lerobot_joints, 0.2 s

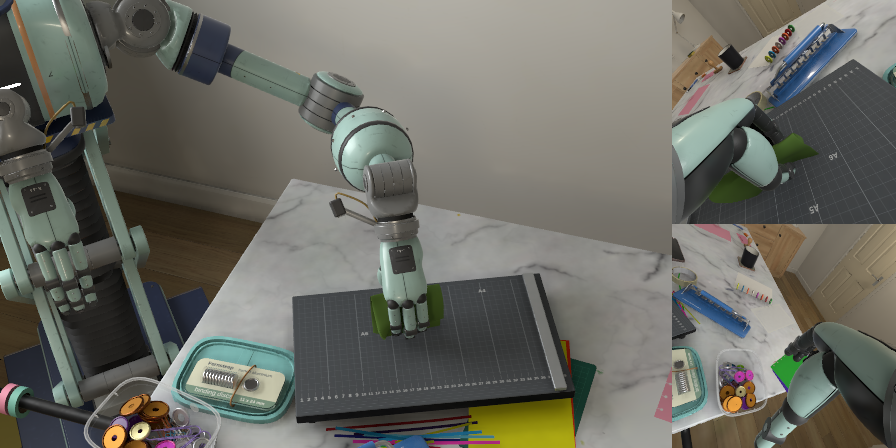R joints 108 20 -87 107 -108 92 -93, 515 11 1047, 0 0 -100, 100 0 0, 96, tips 15 -12 123, 21 106 124, 4 106 125, -13 107 122. L joints 36 53 -22 87 61 -69 -5, 610 425 823, 0 1 -100, -97 26 0, 7, tips 16 -38 123, 21 -58 124, 4 -60 125, -13 -57 122. Torso joints 321. Camera 1459 49 1891, -69 24 -68, 39 92 -8
{"right_j1.pos": 108.4, "right_j2.pos": 19.8, "right_j3.pos": -86.8, "right_j4.pos": 107.3, "right_j5.pos": -108.4, "right_j6.pos": 92.1, "right_j7.pos": -93.4, "right_grip.pos": 100, "right_thumb_x.pos": 14.9, "right_thumb_y.pos": -12.0, "right_thumb_z.pos": 123.1, "right_index_x.pos": 21.1, "right_index_y.pos": 105.6, "right_index_z.pos": 124.2, "right_middle_x.pos": 3.9, "right_middle_y.pos": 106.3, "right_middle_z.pos": 125.3, "right_ring_x.pos": -12.6, "right_ring_y.pos": 106.7, "right_ring_z.pos": 121.6, "left_j1.pos": 36.5, "left_j2.pos": 52.8, "left_j3.pos": -22.0, "left_j4.pos": 86.5, "left_j5.pos": 60.7, "left_j6.pos": -68.7, "left_j7.pos": -4.6, "left_grip.pos": 7, "left_thumb_x.pos": 15.9, "left_thumb_y.pos": -37.6, "left_thumb_z.pos": 122.7, "left_index_x.pos": 20.6, "left_index_y.pos": -57.9, "left_index_z.pos": 124.5, "left_middle_x.pos": 4.3, "left_middle_y.pos": -60.4, "left_middle_z.pos": 124.5, "left_ring_x.pos": -13.0, "left_ring_y.pos": -57.5, "left_ring_z.pos": 121.8, "t1.pos": 320.6}

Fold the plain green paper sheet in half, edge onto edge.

{"right_j1.pos": 108.4, "right_j2.pos": 19.8, "right_j3.pos": -86.8, "right_j4.pos": 107.3, "right_j5.pos": -108.4, "right_j6.pos": 92.1, "right_j7.pos": -93.4, "right_grip.pos": 100, "right_thumb_x.pos": 14.9, "right_thumb_y.pos": -12.0, "right_thumb_z.pos": 123.1, "right_index_x.pos": 21.1, "right_index_y.pos": 105.6, "right_index_z.pos": 124.2, "right_middle_x.pos": 3.9, "right_middle_y.pos": 106.3, "right_middle_z.pos": 125.3, "right_ring_x.pos": -12.6, "right_ring_y.pos": 106.7, "right_ring_z.pos": 121.6, "left_j1.pos": 36.5, "left_j2.pos": 52.7, "left_j3.pos": -22.0, "left_j4.pos": 86.3, "left_j5.pos": 60.6, "left_j6.pos": -68.6, "left_j7.pos": -4.7, "left_grip.pos": 21, "left_thumb_x.pos": 14.9, "left_thumb_y.pos": -27.6, "left_thumb_z.pos": 124.7, "left_index_x.pos": 20.6, "left_index_y.pos": -65.9, "left_index_z.pos": 125.5, "left_middle_x.pos": 4.3, "left_middle_y.pos": -66.3, "left_middle_z.pos": 125.5, "left_ring_x.pos": -13.0, "left_ring_y.pos": -66.5, "left_ring_z.pos": 121.8, "t1.pos": 320.6}
